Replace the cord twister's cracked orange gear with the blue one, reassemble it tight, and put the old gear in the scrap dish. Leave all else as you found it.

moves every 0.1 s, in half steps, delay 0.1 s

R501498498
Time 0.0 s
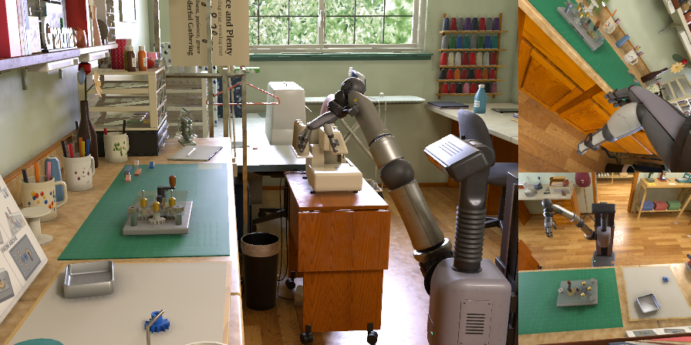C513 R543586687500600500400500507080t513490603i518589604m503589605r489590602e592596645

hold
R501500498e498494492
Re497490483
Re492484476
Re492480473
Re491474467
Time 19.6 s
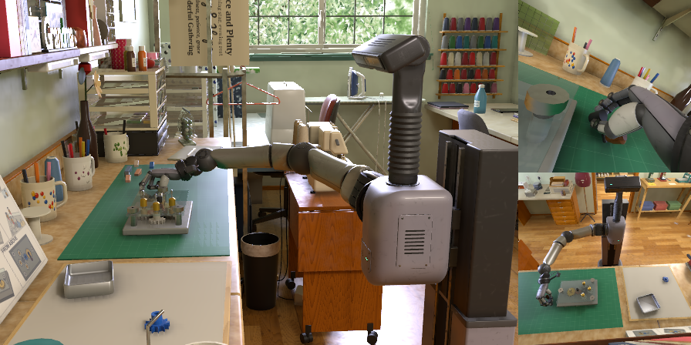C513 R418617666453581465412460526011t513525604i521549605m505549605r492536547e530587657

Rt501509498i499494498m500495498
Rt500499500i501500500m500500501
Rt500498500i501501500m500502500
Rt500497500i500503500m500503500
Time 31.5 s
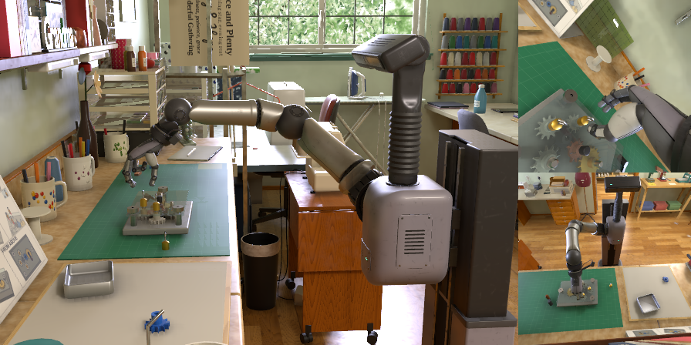C513 R425593616500600500400500494032t513517604i520562605m505562605r492534555e521557633

R504548498
R503564499
R502560501e499518519
R501540498
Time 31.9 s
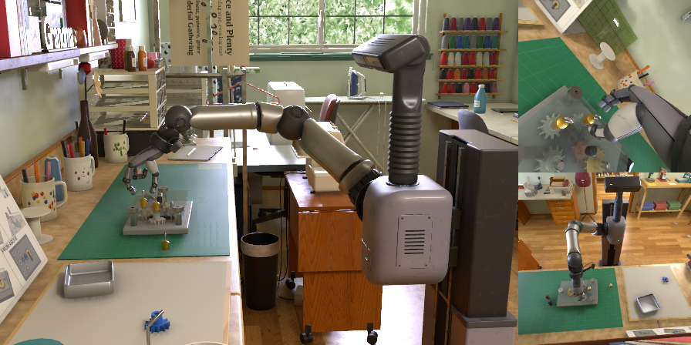C513 R425599616500600500400500494032t513517604i520562605m505562605r492534555e521558634

hold
hold
hold
hold
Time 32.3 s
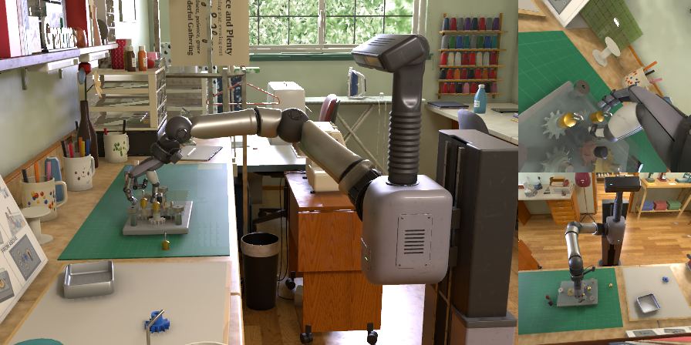C513 R425604616500600500400500494032t513517604i520562605m505562605r492534555e521560636

hold
hold
hold
R503496499
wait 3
R501498498t500504500i500496500m500496500
Rt500505500i500495500m500495500
Ri500495500m500495500
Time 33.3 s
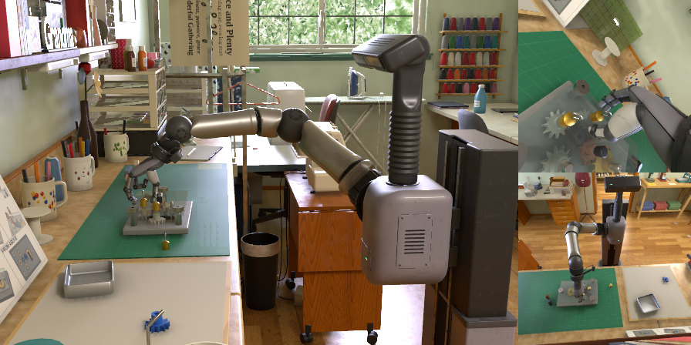C513 R425604616500600500400500494031t513517604i520561605m505561605r492534555e521560636

Rt500504500i500495500m500495500
Rt500503500i500495500m500495500
Rt500503500i500495500m500495500
Rt500504500i500495500m500495500
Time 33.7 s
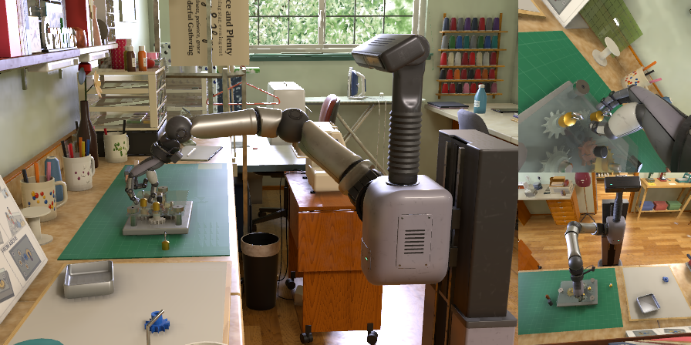C513 R425604616500600500400500494019t513522604i520554605m505555605r492534555e521560636

Ri500495500m500495500
Rt500504500i500495500m500495500
Rt500501500i500499500m500499500
Rt500507498i499497498m500497498r500500499
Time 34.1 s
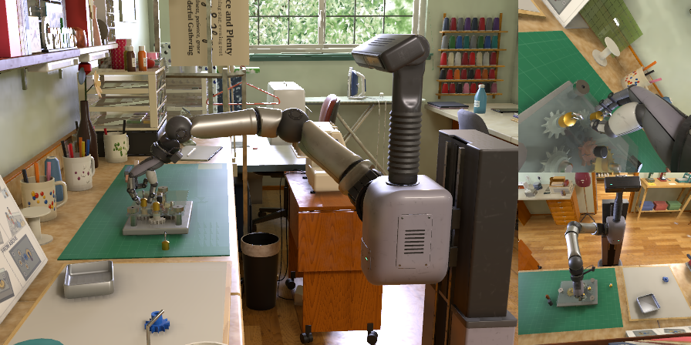C513 R425604616500600500400500494012t513525605i520550606m505550606r492534555e521560636

Rt501513495i498494497m499494496r500500497
Rt502517494i498492497m499492496
hold
Rt501515495i499491497r500500498
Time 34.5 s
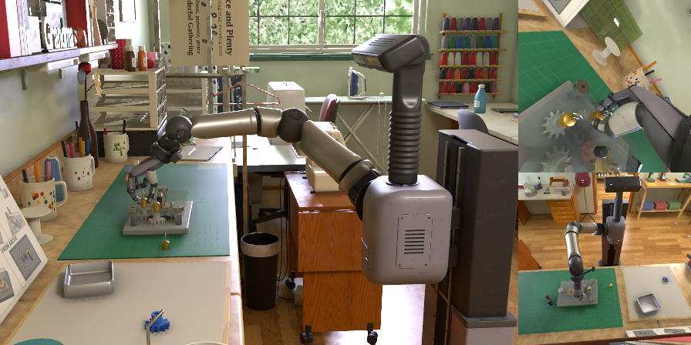C513 R425604616500600500400500494009t513527604i520549605m505549605r492534553e521560636

Rr500500498
Rr500500498
hold
R501496498i498492497r500500498
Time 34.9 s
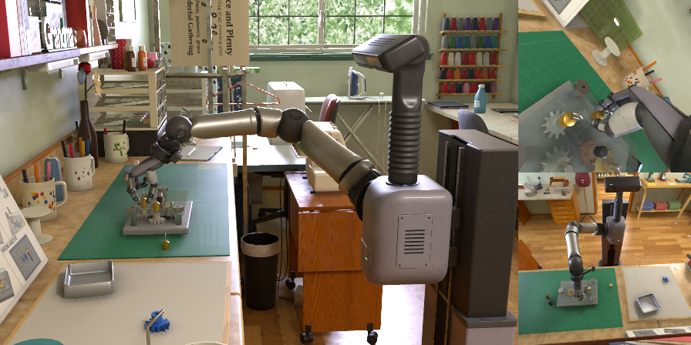C513 R425604616500600500400500494008t513527604i520548605m505548605r492534551e521560636

R501486498
R501476498
R502464497r500501498
R503456492
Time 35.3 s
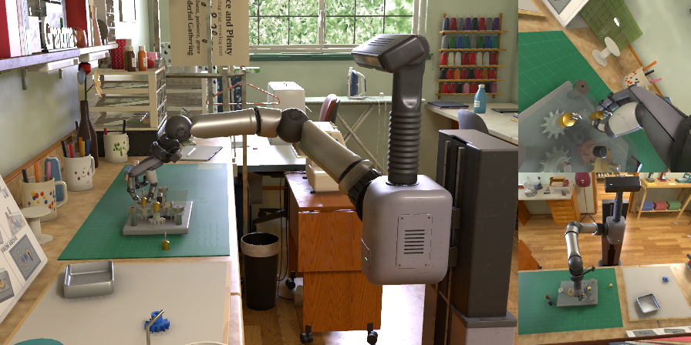C513 R425604616501600500400501494008t512527604i520549605m505548605r492534549e521560635

R499454473
R493450449
R486460413r500501499
R482476387
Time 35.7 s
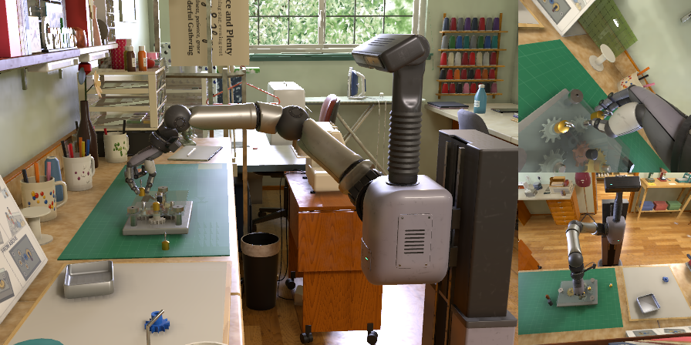C513 R425596613500600500400500494008t512527604i520549605m505548605r492535547e520558632

R479492370
R478502367e463502419
R479518370e464512421
R480536376e465520426
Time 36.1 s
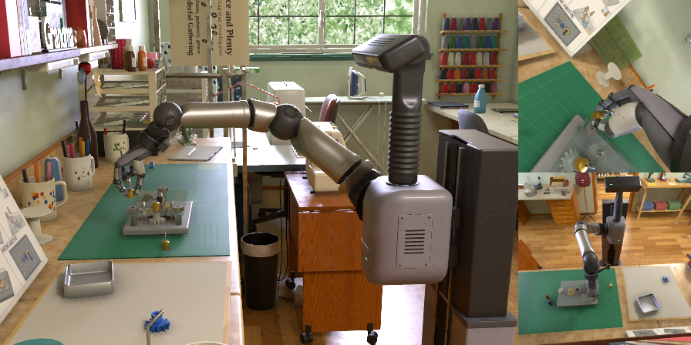C513 R421593594501600500400501494008t513527604i520549605m505548605r492536547e515556619

R484566395
R487590419
R495600451
R498594474
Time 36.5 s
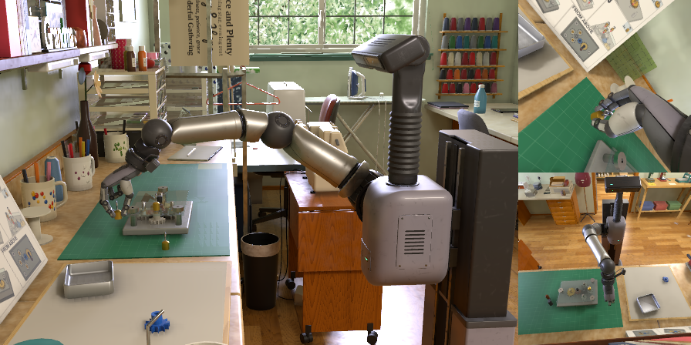C513 R418603576501600500400501494008t513527604i520549605m505548605r492536547e510559609

R502572489499498502500
R502552497
R503528499
hold
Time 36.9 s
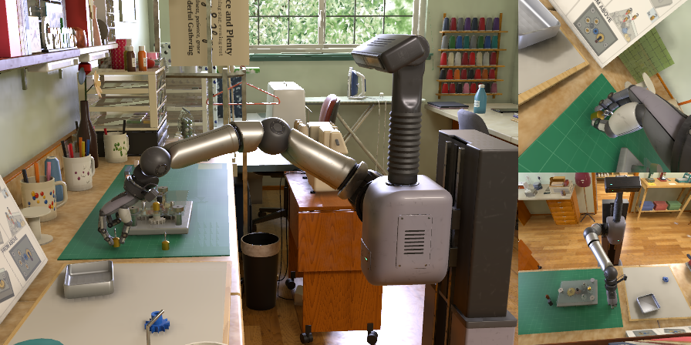C513 R418616572500600500400500493008t513527604i520549605m505548605r492536547e508562608

hold
hold
Rt501511497i498494498m500495498
Rt500504499i499498499m500498499
